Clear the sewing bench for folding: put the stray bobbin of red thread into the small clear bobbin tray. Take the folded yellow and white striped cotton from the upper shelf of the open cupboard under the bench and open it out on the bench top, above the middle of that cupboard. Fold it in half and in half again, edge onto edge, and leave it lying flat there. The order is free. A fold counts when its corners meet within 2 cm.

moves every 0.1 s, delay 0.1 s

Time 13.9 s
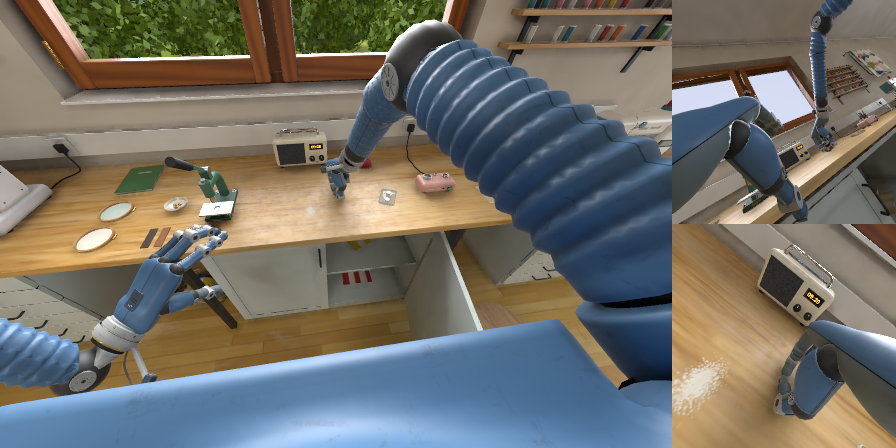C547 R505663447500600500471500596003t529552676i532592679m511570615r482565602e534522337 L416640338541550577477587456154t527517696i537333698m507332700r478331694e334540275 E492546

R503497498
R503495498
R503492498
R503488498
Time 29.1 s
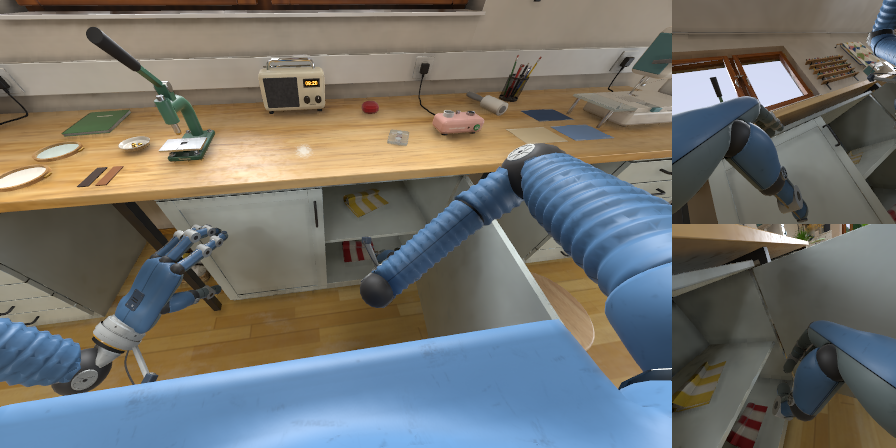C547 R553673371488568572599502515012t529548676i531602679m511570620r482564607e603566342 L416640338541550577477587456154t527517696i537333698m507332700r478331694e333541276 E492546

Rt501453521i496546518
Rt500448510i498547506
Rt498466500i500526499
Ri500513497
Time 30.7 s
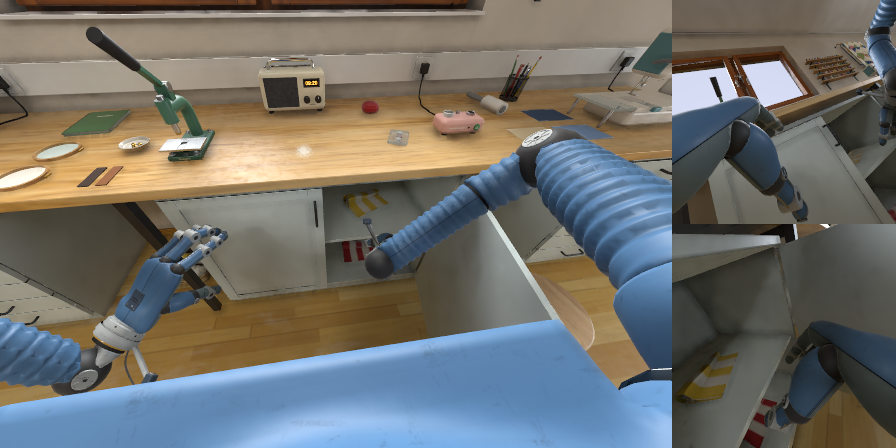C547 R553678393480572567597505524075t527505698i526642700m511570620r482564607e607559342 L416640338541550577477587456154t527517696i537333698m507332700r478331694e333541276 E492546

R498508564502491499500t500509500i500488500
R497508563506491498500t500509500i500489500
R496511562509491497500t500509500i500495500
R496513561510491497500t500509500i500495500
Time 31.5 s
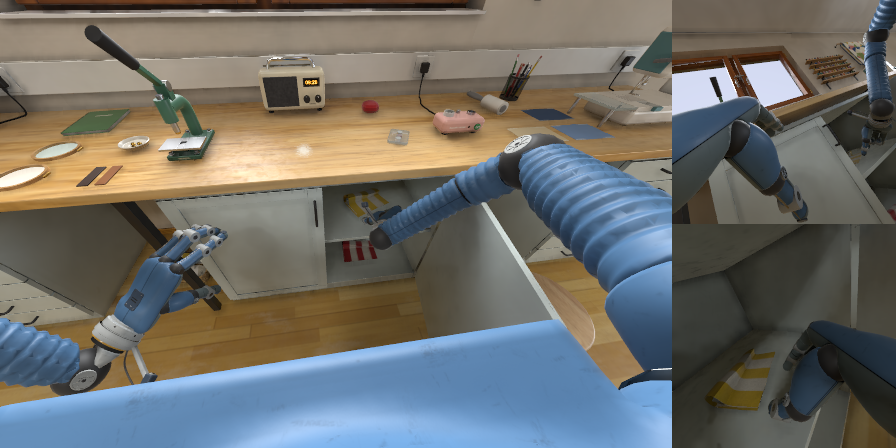C547 R550686434469567568590498543043t527525698i527618699m511570618r482565605e601562343 L416640338540550577477587456154t527517696i537333698m507332700r478331694e333540276 E492546

R498506565496492500500t499500500i499506500e483512502
R498504563495492500500t500501500m500500501
R498501555496493500500
R500499543497495500500
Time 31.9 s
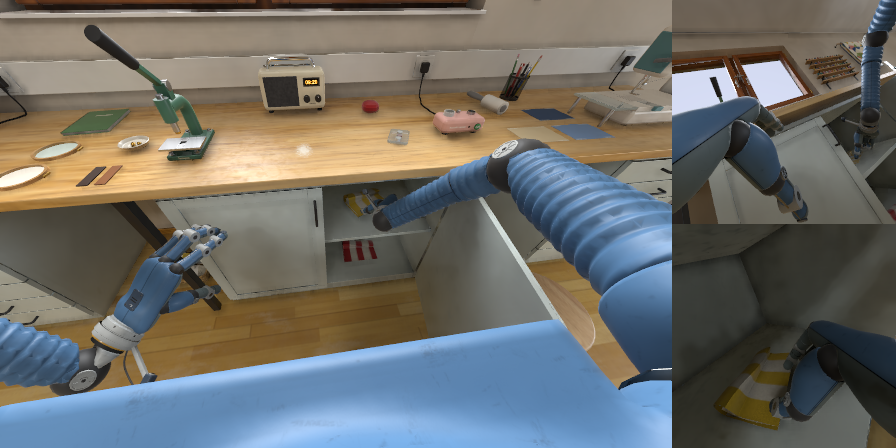C547 R549689454463569562586500551046t526526698i526624700m511570620r482564607e596565343 L416640338540550577477587456154t527517696i537333698m507332700r478331694e333540276 E492546

R500498526498497500500
hold
R500498504
hold
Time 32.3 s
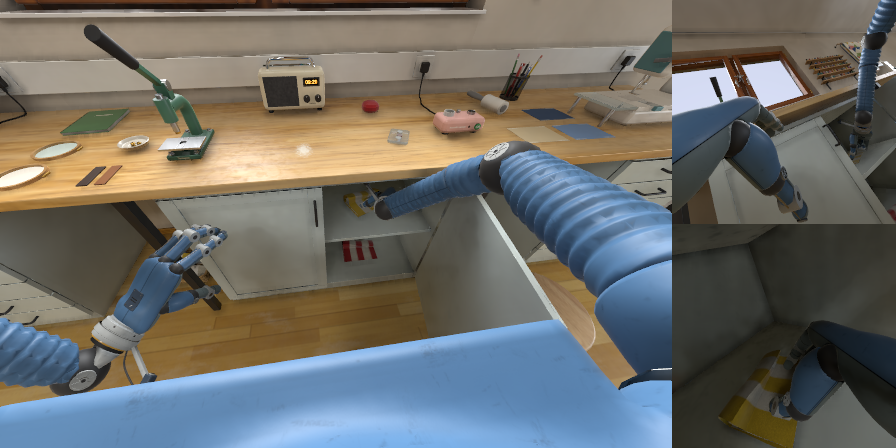C547 R549689463460571558584502555045t527526698i526624700m511570620r482564607e593566344 L416640338541550577477587456154t527517696i537333698m507332700r478331694e333540275 E492546

hold
hold
R500500499
R500502499
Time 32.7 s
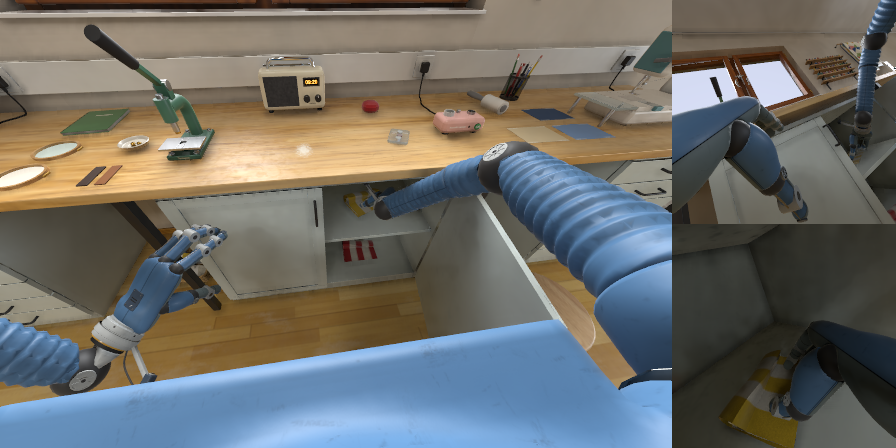C547 R549690463460571558584502555045t527526698i526624700m511570620r482564607e593566344 L416640338541550577477587456154t527517696i537333698m507332700r478331694e333540275 E492546

R500505499
R500506499
R499506499
R499505499
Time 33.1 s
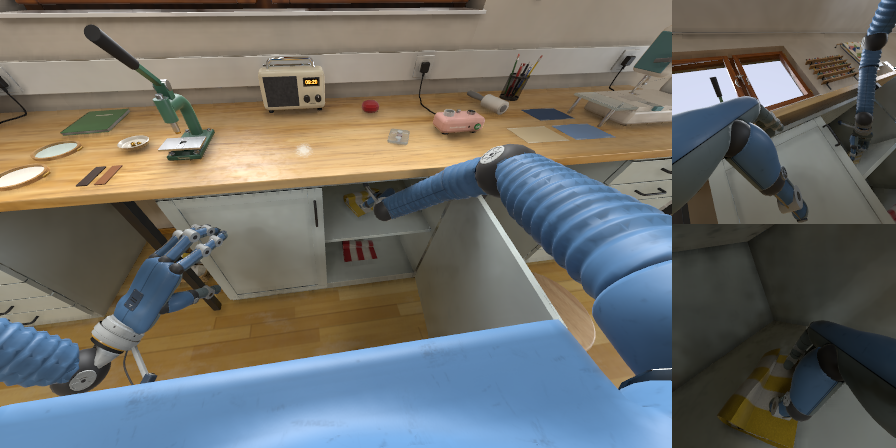C547 R549691463461571559584502555045t527526698i526624700m511570620r482564607e592568344 L416640338541550577477587456154t527517696i537333698m507332700r478331694e333540276 E492546

hold
hold
R500503498
Rt499500499
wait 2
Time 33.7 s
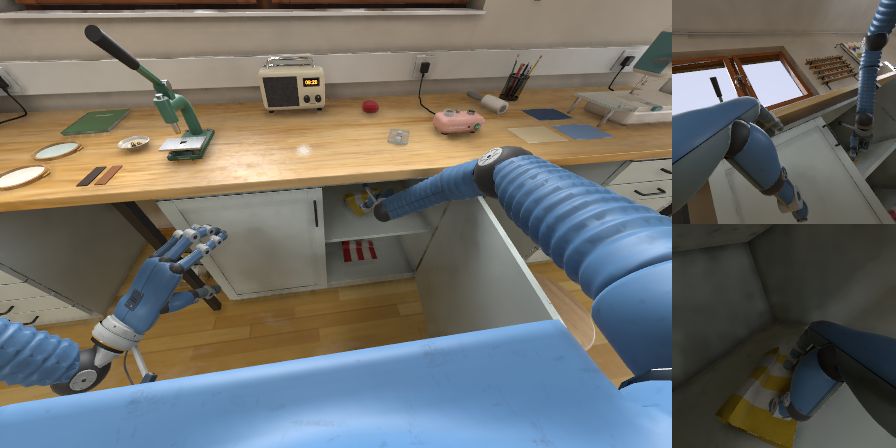C547 R549692464461571559584501554045t527526698i527624699m511570620r482564607e591569344 L416640338541550577477587456154t527517696i537333698m507332700r478331694e333540276 E492546

Rt498500500
Rt499506500i500496500
hold
Rt499506500i500496500
Rt499506500i500496500
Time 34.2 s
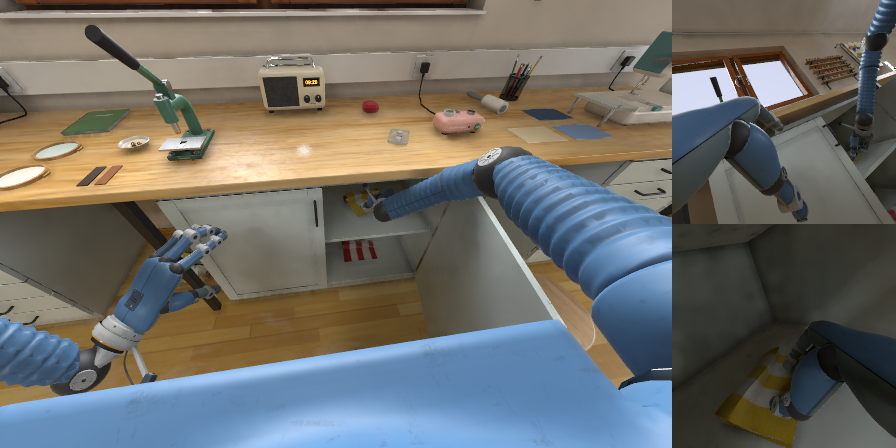C547 R549692464461571559584501554041t527529698i527622700m511570620r482564607e591569344 L416640338541550577477587456154t527517696i537333698m507332700r478331694e333540276 E492546

Ri499496500
Rt499506500
Rt499507500i500496500
Rt499507500i500495500
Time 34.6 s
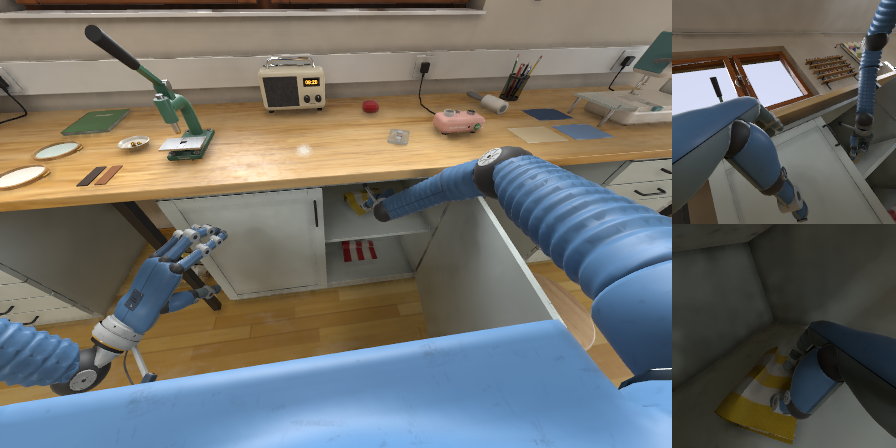C547 R549692464461570559584501554036t528534698i527621700m511570620r482564607e591569344 L416640338541550577477587456154t527517696i537333698m507332700r478331694e333540276 E492546

Rt499506500
Rt499506500i500495500
Ri500495500
Rt498506500i499499500
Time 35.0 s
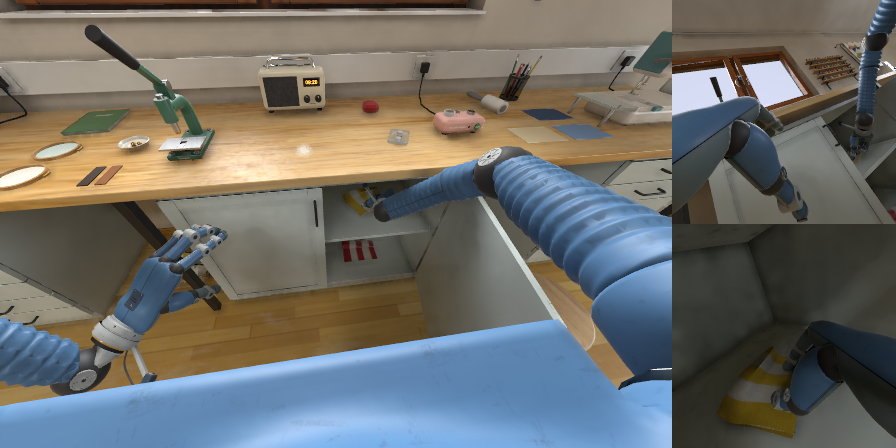C547 R549692464461570559584501554029t528539698i527619700m511570620r482564607e591569344 L416640338541550577477587456154t527517696i537333698m507332700r478331694e333540276 E492546

hold
Rt498506499
Rt499512497i501486498m500500498r500500498
Rt501523494i503474495m500499495r500500495
Rt502530490i505466491m500499495
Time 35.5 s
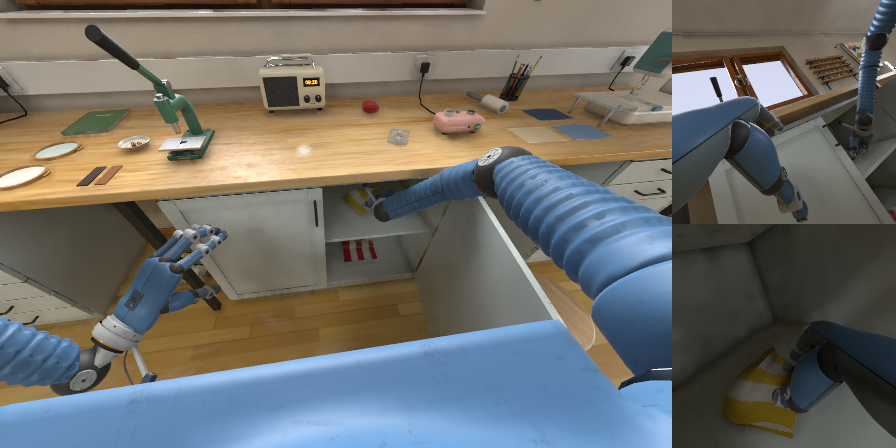C547 R549692464461570559584501554020t528547697i528615700m511570618r482565605e591569344 L416640338541550577477587456154t527517696i537333698m507332700r478331694e333540276 E492546

Rt501527491i504470492m500500495r500500495
Rt500522493i503476493m500500495r500500495
Rt500511497i501490498m500500495r500501495
Rt500510497i501490497m500500495r500501496
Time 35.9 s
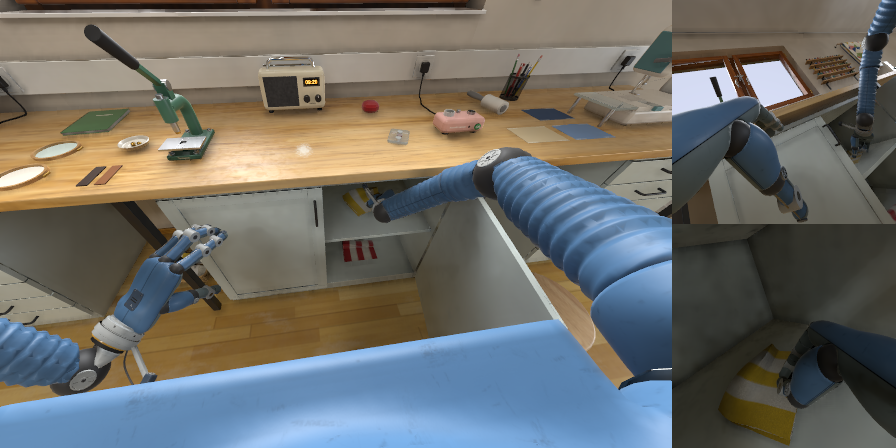C547 R549693463461571559584502554000t529569691i531590694m511570611r482565598e591569343 L416640338541550577477587456154t527517696i537333698m507332700r478331694e333540276 E492546

Rt497486507i497512506m500500509r500500509
Rt497487506i498511505
Rt498491505i499507504
Rt498498502i500500501
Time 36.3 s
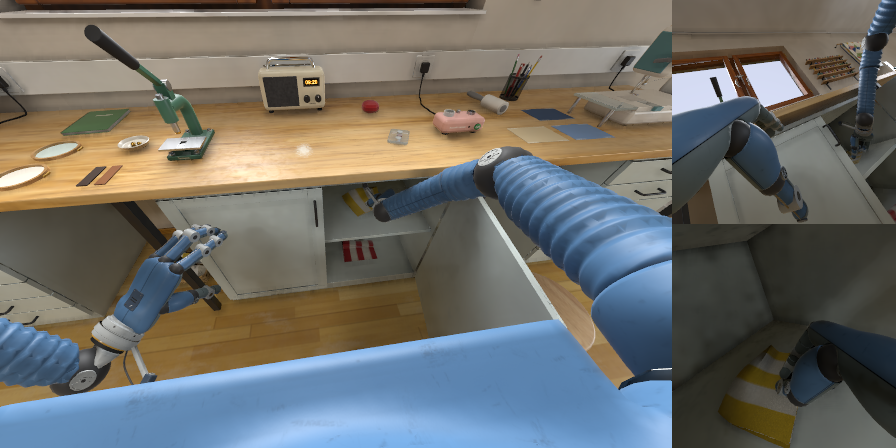C547 R549692464461571559584501554000t528562696i529598699m511569618r482565606e591569344 L416640338541550577477587456154t527517696i537333698m507332700r478331694e333540276 E492546

Rt498500502i500498501
Rt498501501i500496500
Rt498502500i500495500
Rt498504500i500494500
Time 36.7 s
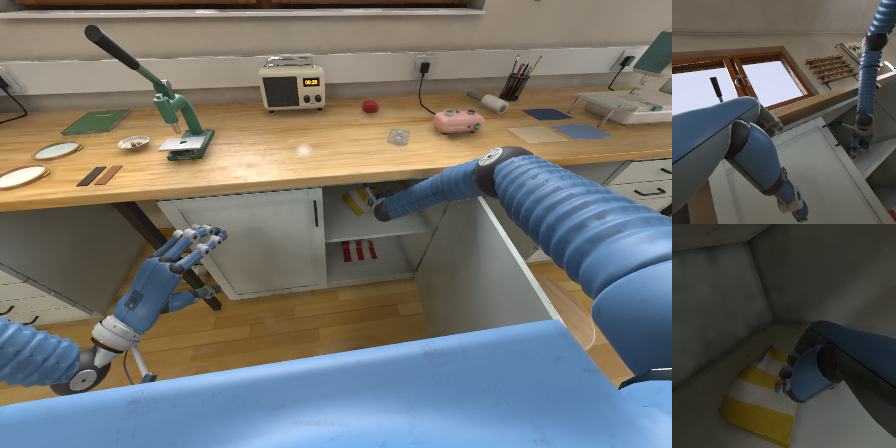C547 R549692464460571559584502554000t528564698i529595700m511570619r482565606e591569344 L416640338541550577477587456154t527517696i537333698m507332700r478331694e333540276 E492546

Ri501495500
Rt498504500i501493500
Rt498504500i501494500
Ri501493500
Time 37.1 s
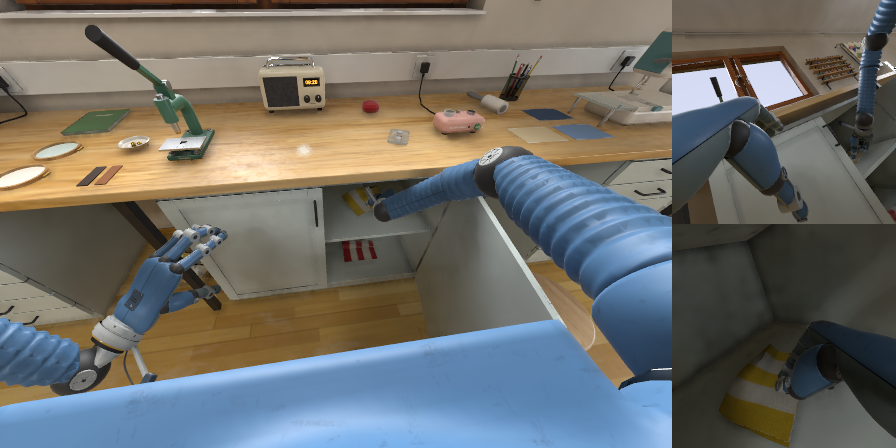C547 R549692464460571559584502555000t529566699i530589701m511570619r482565606e591569344 L416640338541550577477587456154t527517696i537333698m507332700r478331694e333540276 E492546

Ri501492498
Rt499512496i502486496m500500499r500500499
Rt500525491i504475491m500500495r500500495
Rt502537485i507465485m500499495
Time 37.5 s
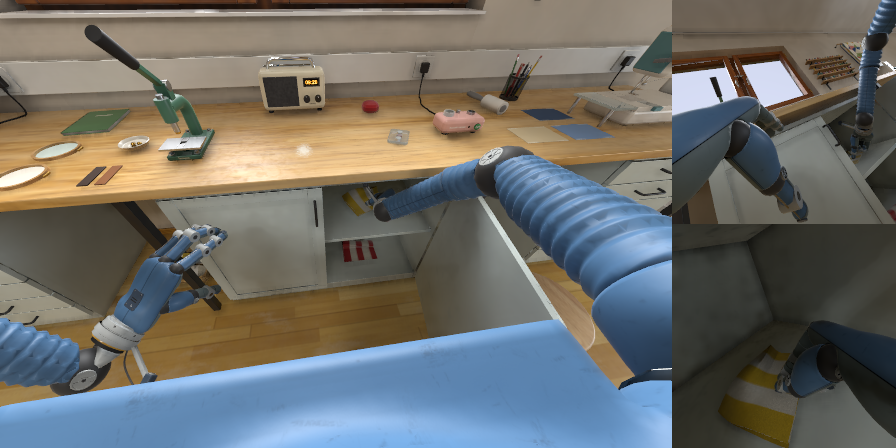C547 R549692464460571559584502554000t529565699i530585701m511570618r482565606e592569344 L416640338541550577477587456154t527517696i537333698m507332700r478331694e333540276 E492546

Rm500500495r500500495
Rm500500495r500500495
Rm500500495r500501495
Rm500500495r500501496
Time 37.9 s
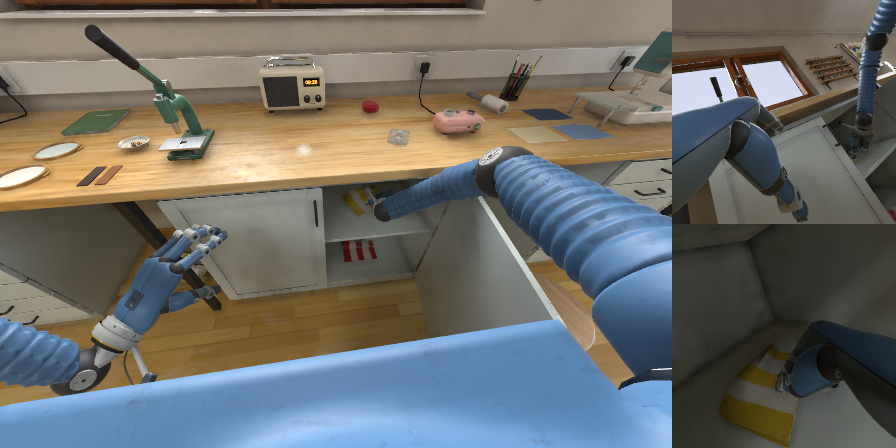C547 R549692464460571559584502554000t529567699i530585701m511569611r482565598e592569344 L416640338541550577477587456154t527517696i537333698m507332700r478331694e333540276 E492546

Rm500500495r500501496
R500502499m500500495r500501496
R500501499m500501496r500501496
R500499499m500501497r500501497
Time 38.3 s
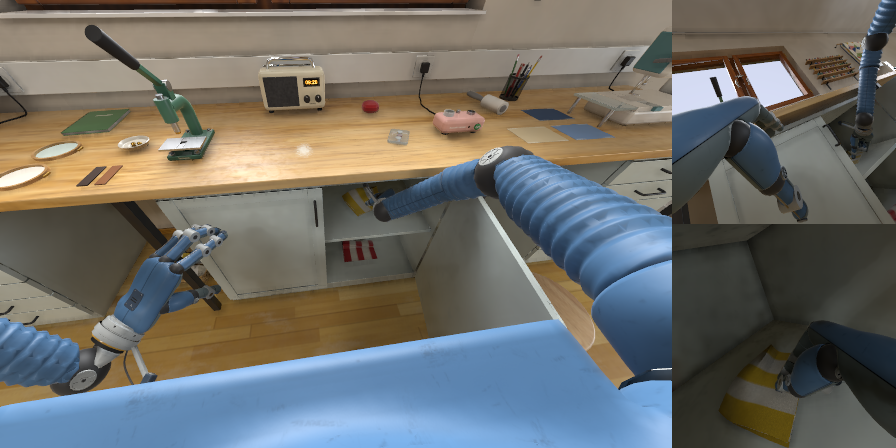C547 R549692464460571559584502554000t529567699i530585701m511570604r482567593e592569344 L416640338541550577477587456154t527517696i537333698m507332700r478331694e333540276 E492546

R500497499t500520491i503482493m500500502r500500502
R500495499t498488498i499510499m500500510r500498509
Rt499468500i497532500r500499511
Rt499461501m500500510r500499509
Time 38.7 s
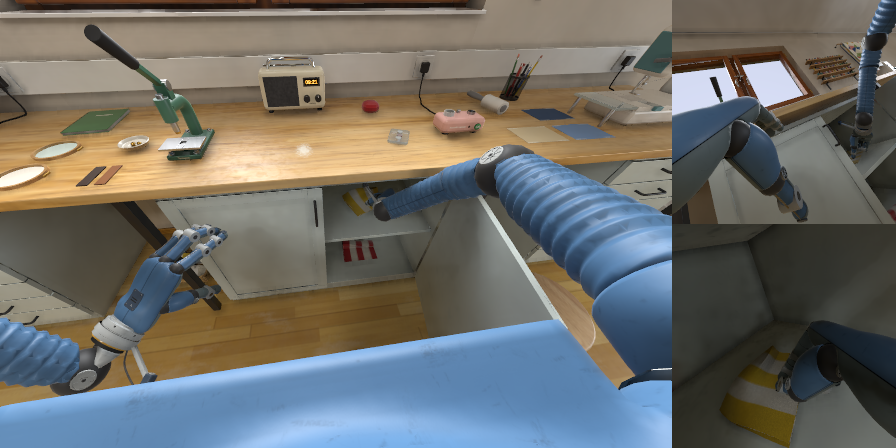C547 R549691463460571559584502554000t528562697i530589700m511570610r482566598e592568344 L416640338541550577477587456154t527517696i537333698m507332700r478331694e333540276 E492546

Rt499470500i498522499m500502505r500499507
R501497499500501499500t499487499i498512499m500500504
Ri499507499m500500503
hold
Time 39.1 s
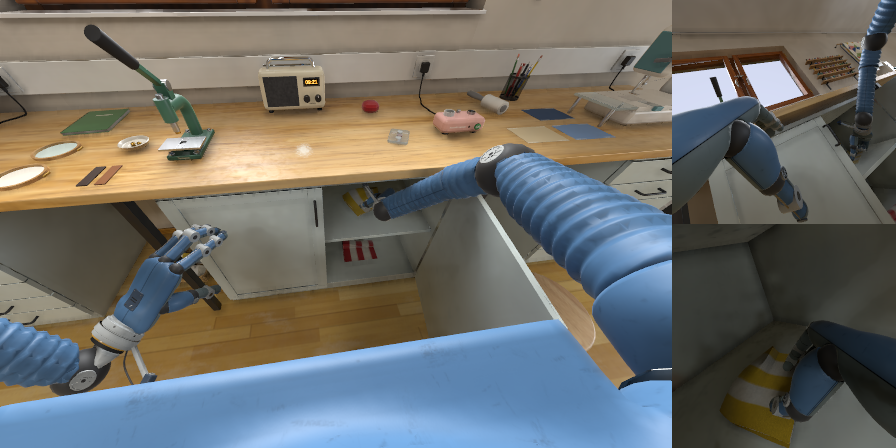C547 R549691463461571559584501554044t526526698i527622700m511571617r482565606e592567344 L416640338541550577477587456154t527517696i537333698m507332700r478331694e333540276 E492546

hold
R500498499500501500500
hold
hold
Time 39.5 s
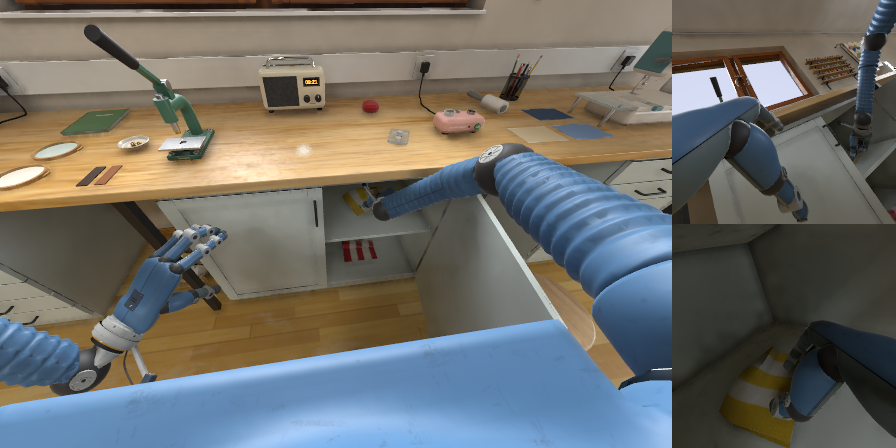C547 R549691463462571559585501553045t526526698i526624700m511570619r482565606e591567344 L416640338541550577477587456154t527517696i537333698m507332700r478331694e333540275 E492546

hold
R501499500500501499500
hold
hold
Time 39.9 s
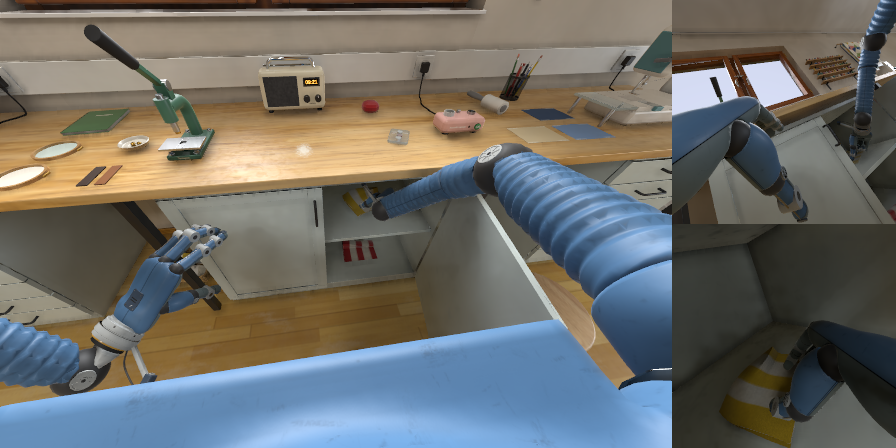C547 R549691463463571559585501553045t526526698i526624700m511570619r482565606e590567344 L416640338541550577477587456154t527517696i537333698m507332700r478331694e333540276 E492546

hold
hold
R500498499500501500500
hold
R500499499
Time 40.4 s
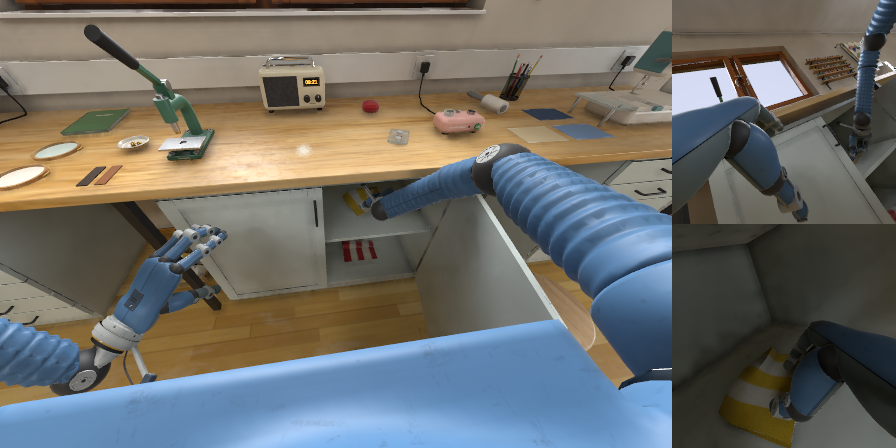C547 R549691463464572559585500552045t526526698i526624700m511570619r482565606e590567344 L416640338541550577477587456154t527517696i537333698m507332700r478331694e333540275 E492546

hold
R501502499
R501504499
R501505499500500499500
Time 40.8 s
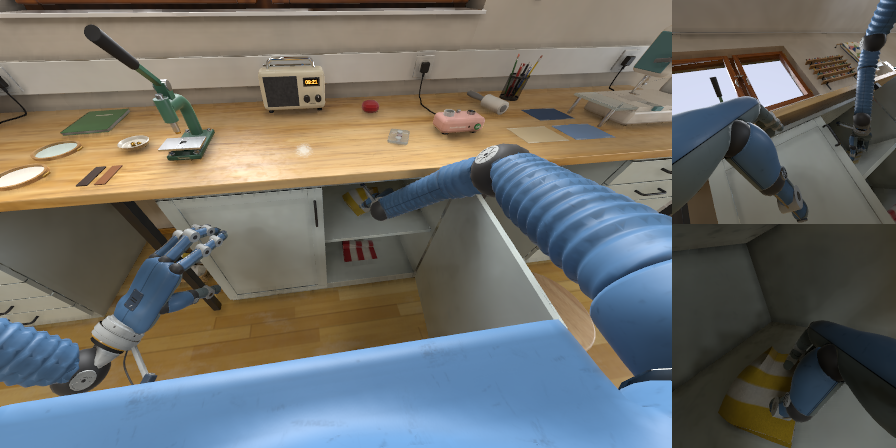C547 R549691463464572560586500552045t526526698i526624700m511570619r482565606e589568344 L416640338541550577477587456154t527517696i537333698m507332700r478331694e333540276 E492546

R501505499
R500505499
hold
hold
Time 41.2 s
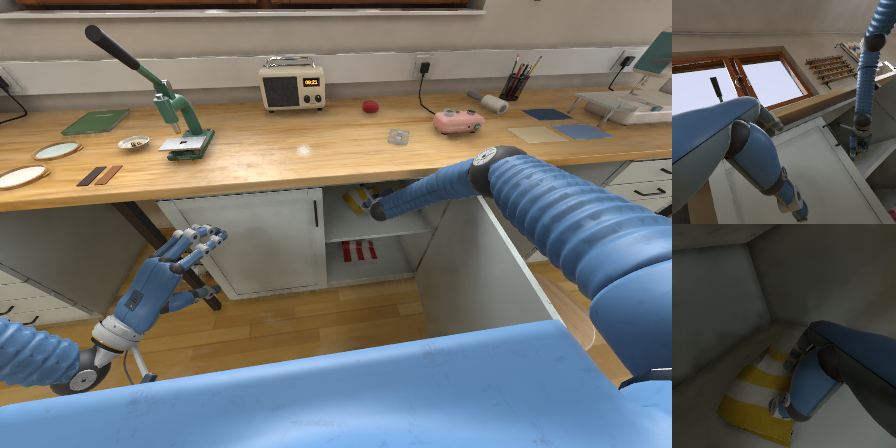C547 R549692464464572560586500552045t528525698i527623699m511570619r482565606e589569344 L416640338541550577477587456154t527517696i537333698m507332700r478331694e333540276 E492546

Rt498501500
Ri499502500
Rt497501501i499502501
hold
Rt496501500
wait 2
Rt497506500i500497500
Rt499508500i500494500
Ri500493500
Rt498508499i500493499
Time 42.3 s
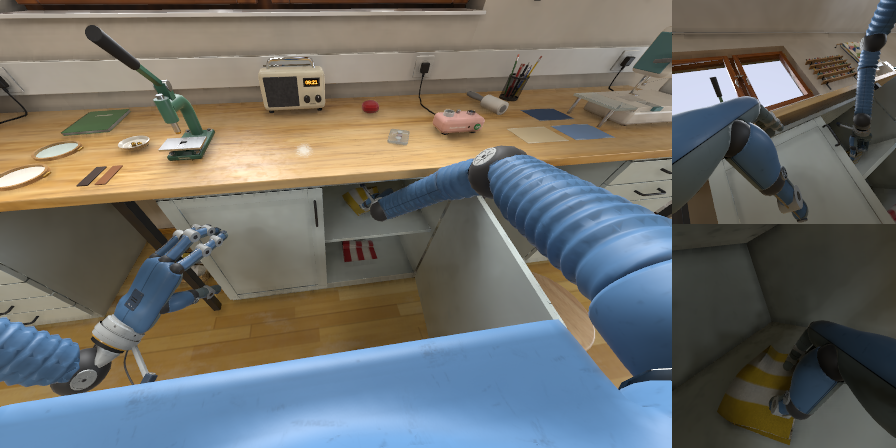C547 R549692464464572560586500552040t528529699i527621700m511570619r482565606e589569344 L416640338541550577477587456154t527517696i537333698m507332700r478331694e333540276 E492546

Rt498507499i500492499
Rt498507500
Rt498502500i500499500
Rt498512498i501490498m500500499r500500498
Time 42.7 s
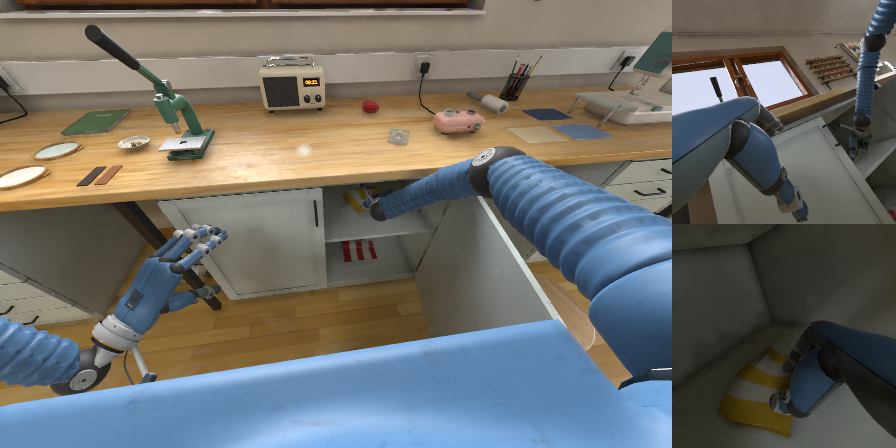C547 R549692464464572560586499552034t529534699i527616700m511570619r482565606e588569344 L416640338541550577477587456154t527517696i537333698m507332700r478331694e333540276 E492546

Rt499524495i503478496m500499495r500500495
Rt500534491i504468492
Rt500528492i504474493m500500495r500500495
Rt499519494i502484495m500500495r500500495
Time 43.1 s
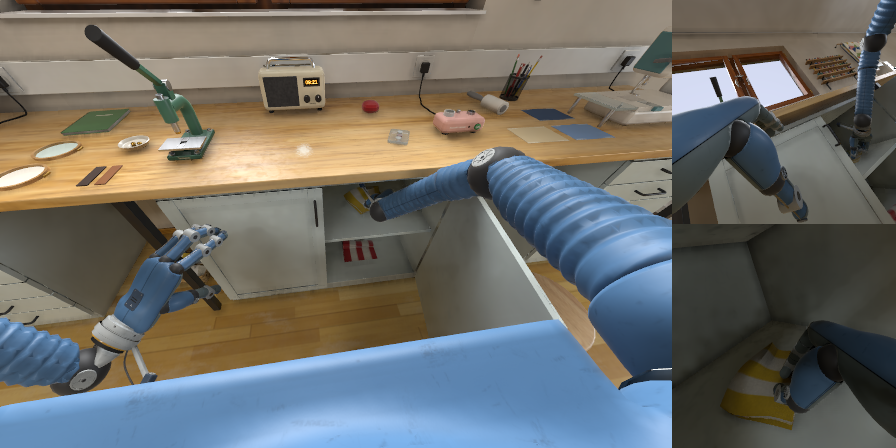C547 R549693464464572559586500552000t530560693i531590694m511569614r482565602e588569344 L416640338541550577477587456154t527517696i537333698m507332700r478331694e333540276 E492546

Rt499510498i501492498m500500495r500501495
Rt499510498i501491498m500500495r500501496
Rt500512497i502489497m500500495r500501496
Rt500514496i502486496m500500495r500501496
